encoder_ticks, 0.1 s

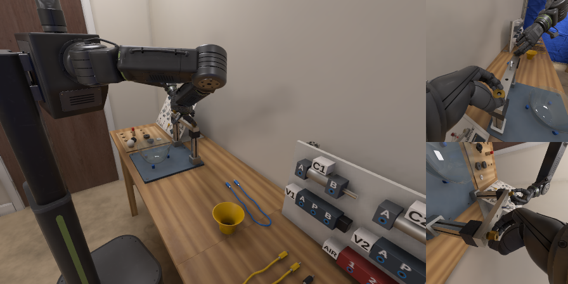R joints 94 51 -128 124 6 -35 35, 489 -129 225, 62 -15 -77, 24 97 0, 17, tips 13 25 103, 19 55 105, 5 55 104, -8 34 52, -17 33 47. L joints 71 27 -86 50 134 -74 -41, 547 96 226, -57 -28 -77, -45 90 1, 16, tips 12 -26 104, 21 -53 105, 7 -56 105, -9 -36 47, -18 -35 43. Torso joints 851. Base. Camera -139 -853 590, 65 62 -44, 69 -72 2
3122,2629,595,3462,2119,1646,2442,17,13,25,103,19,55,105,5,55,104,-8,34,52,-17,33,47,2858,2356,1070,2620,3570,1211,1580,16,12,-26,104,21,-53,105,7,-56,105,-9,-36,47,-18,-35,43,851,0,0,2048

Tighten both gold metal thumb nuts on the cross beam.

3104,2615,615,3472,2126,1573,2473,2,17,58,86,17,35,98,4,37,96,-8,34,51,-17,33,46,2857,2353,1071,2613,3571,1207,1575,2,13,-60,86,17,-37,98,5,-41,98,-9,-36,47,-18,-35,43,851,0,0,2048
